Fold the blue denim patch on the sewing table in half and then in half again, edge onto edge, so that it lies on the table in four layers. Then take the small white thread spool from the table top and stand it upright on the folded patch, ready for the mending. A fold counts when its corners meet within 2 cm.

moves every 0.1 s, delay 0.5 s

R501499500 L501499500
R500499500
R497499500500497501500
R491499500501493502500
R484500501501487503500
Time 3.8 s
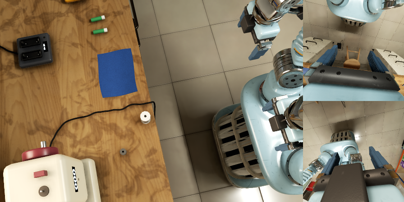C574 R568688347500600500479500598094e630671375 L579688285500600500521500402094e638669248

R476502501501482503500
R469503502502476504500
R463505501503471505500
R457506500505467506500
R452508499506464507500
R447509497507460507500
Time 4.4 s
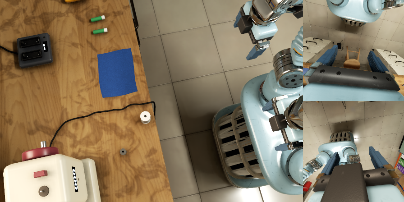C574 R566689347499600500474499596094e628671376 L579688285500600500521500402094e638669248

R444511495509457507500
R442513493512455506500
R441515491514454506500e461510489
R441516489515454506500
R443517487516454505500
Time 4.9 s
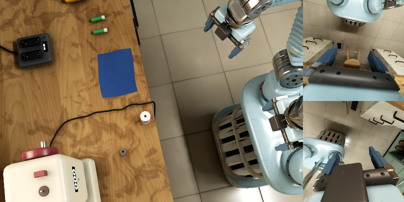C574 R546692348490599504431491572094e615672376 L579688285500600500521500402094e638669248

R445517485518455505500
R448517483519456504500
R453516482519459504500e472513482
R457516483518463503500e475513481
R463514483517467502500e478512482
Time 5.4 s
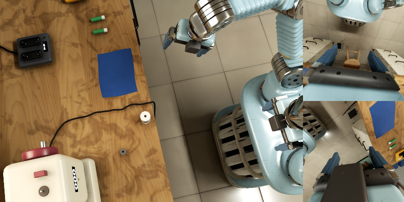C574 R519699346477597510403477506094e596676373 L579688285500600500521500402094e638669248

R469513485516471501500
R474510486514475501500
R480508489512481502500
R486505491509487502500
R493503495505492501500
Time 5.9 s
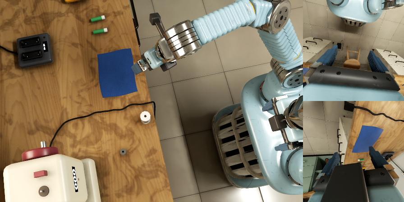C574 R495707339464592517425482437094e581683365 L579688285500600500521500402094e638669248

R497500498
R500498500500499500500
hold
hold
hold
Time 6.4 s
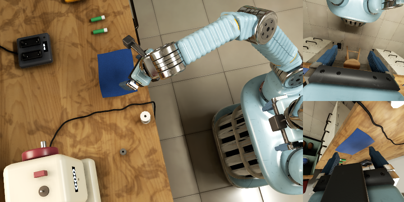C574 R483713333456587522453498412094e574688359 L579688285500600500521500402094e638668247

hold
hold
R502497499
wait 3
R492503505501502501492
R483508511501505502500
R476515515502509503500
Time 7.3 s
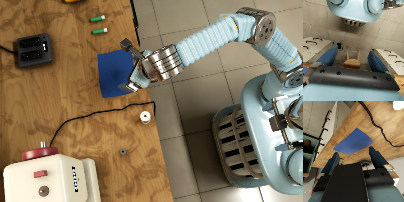C574 R482713333455587522456500410094e573688359 L579688285500600500521500402094e638668247

R474517516502511504500
R476521515503513504500
R479522514504513505500
R486520510503512505500
R493515506503510504500
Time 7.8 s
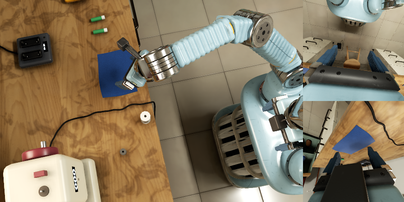C574 R478715335455586524453500412086e571689358 L579688285500600500521500402094e638668247

R498508502
R501502500501503501500
R501499500
hold
hold
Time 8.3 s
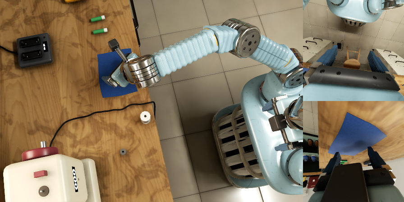C574 R468725341456582537436500423086e564696354 L579688285500600500521500402094e638668247

R501499500
R501502500
R501504500
R501505500
R501498500
hold
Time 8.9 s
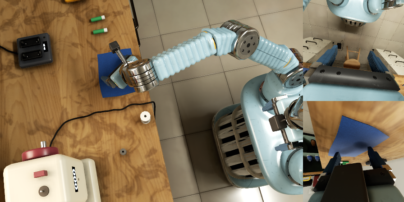C574 R468727342456581540433500426086e564697353 L579688285500600500521500402094e638668247

hold
hold
hold
hold
hold
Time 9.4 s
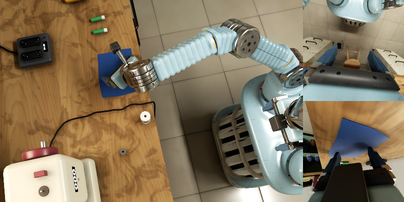C574 R468728342456580540433500426086e564697354 L579688285500600500521500402094e638668247

R501499500500496500500
R501500500499490499500
R501500501498484498500
R501501501498481497500
R500500501499480497500
R500500500499480497500
R500500500499480497500
R501500501499480497500
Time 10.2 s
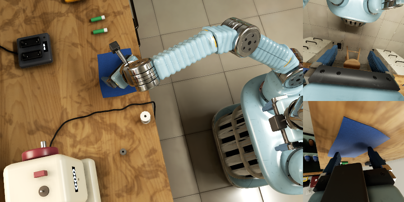C574 R468728342455581538435500424086e565696356 L579688285500600500521500402094e638668247

R502500501499480497500
R502500501500480497500
R501500500500480497500
R501500500500479497500
R501500500500479496500
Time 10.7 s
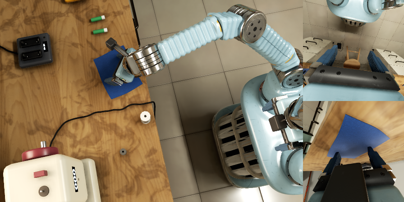C574 R468728342449584520464500407086e569693365 L579688285500600500521500402094e638668247

R502500501500480497500
R502501500500482497500
R502500501501485498500
R501500501501490498500
hold
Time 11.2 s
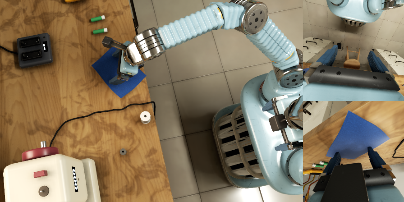C574 R468728342449586504492500400086e570693371 L579688285500600500521500402094e638668247

hold
R501500500
hold
R501497500
R501494500500501500500
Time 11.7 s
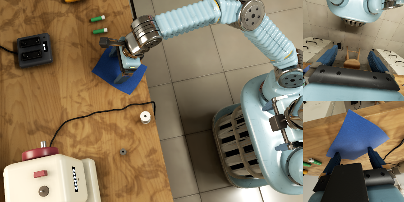C574 R468728342453588490520500402086e569695375 L579688285500600500521500402094e638668247

R501492500500504500500
R501491501500510499500
R502492501500515499500
R502494501500518499500
R503495501500519499500
R503497501500519498500
R503498501500520498500
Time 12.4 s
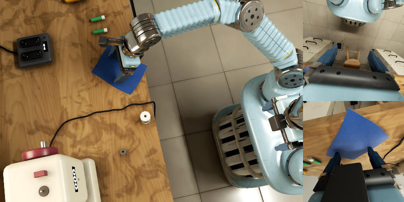C574 R468727343454588490521500402086e569696374 L579688285500600500521500402094e638668247

R503499501501520499500
R503499501501520499500
R503501501500520499500
R503503502500519498500
R503503502500518499500
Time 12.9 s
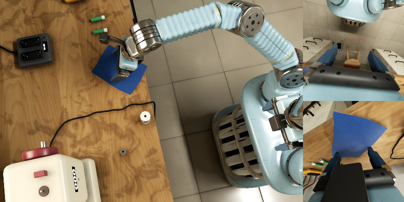C574 R469725343455589502494499400086e568695369 L579688285500600500521500402094e638668247

R503503500500515499500
hold
R502499500500504499500
hold
hold
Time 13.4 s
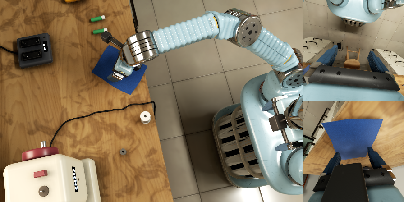C574 R470726344459590515465499406086e565696362 L579688285500600500521500402094e638668247

hold
R501499499
R501501499500501501500
R501502499500502501500
R501503499
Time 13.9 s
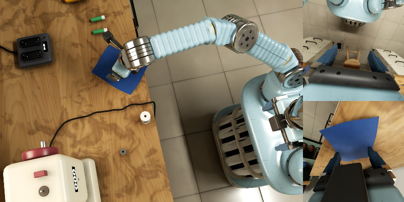C574 R471727344464591521450500414086e564697358 L579688285500600500521500402094e638668247

R500503499
R500504499
R501498500
hold
hold
hold
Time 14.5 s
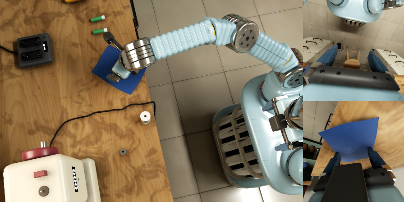C574 R471728344464591522448500414086e564697359 L579688285500600500521500402094e638668247

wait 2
R501499499
R500500499
R500502500500500500490
R501502500500500500490
R501503500500500499490
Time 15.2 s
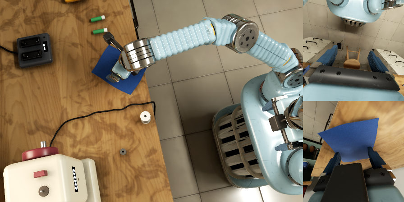C574 R471728344464591522448500415086e564697359 L579688285500600500521500402094e638668247

R501503500500500499490
R501503499500500499490
R500503500500500500490
R500503500500500500490
R500503500500500500490
R500503500500500500490
R500503500500500499490
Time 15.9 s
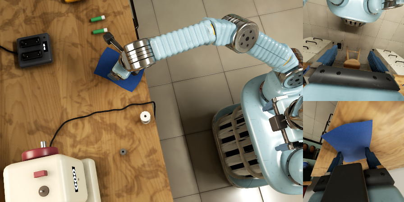C574 R471729344464591522448500415067e564697358 L579688285500600500521500402094e638668247

R500502500500500499490
R500503500500500499490
R500503500500500500490
R501502500500500500490
R501502500501500500490
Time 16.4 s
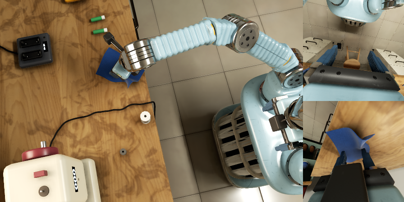C574 R471729344464591522448500415048e564697359 L579688285500600500521500402094e638668247

R500503500501500500490
R500503500500500500490
R500503500500500499494
R501503501500500499494
hold
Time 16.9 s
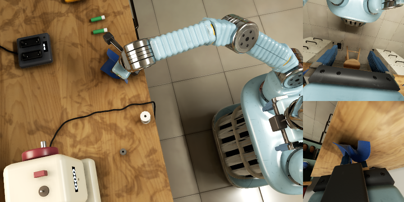C574 R471729344464591522448500415023e564697358 L579688285500600500521500402094e638668247

hold
R500502500
hold
hold
R501503500
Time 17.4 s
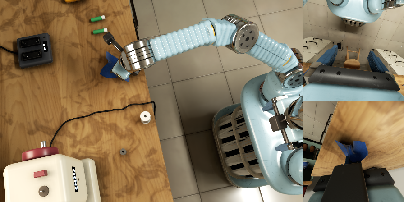C574 R471729344464591522448500415004e564697358 L579688285500600500521500402094e638668247

hold
hold
hold
hold
R500502500
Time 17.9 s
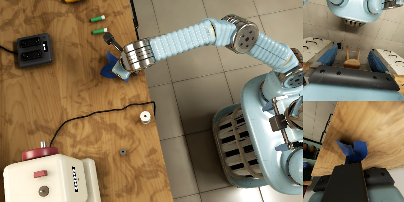C574 R471729344464591522448500415004e564697358 L579688285500600500521500402094e638668247

hold
hold
R501503500
hold
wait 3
R500502500
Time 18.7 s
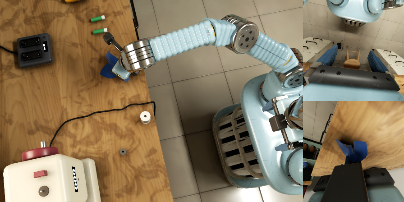C574 R471729344464591522448500415004e564697358 L579688285500600500521500402094e638668247

hold
hold
R501503500
hold
hold
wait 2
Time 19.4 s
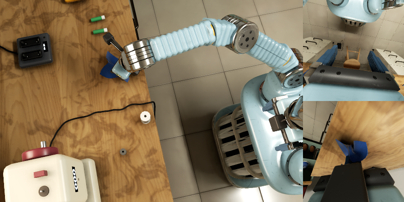C574 R471729344464591522448500415004e564697358 L579688285500600500521500402094e638668247

hold
hold
R500502500
hold
hold
R501503500
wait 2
R501497500
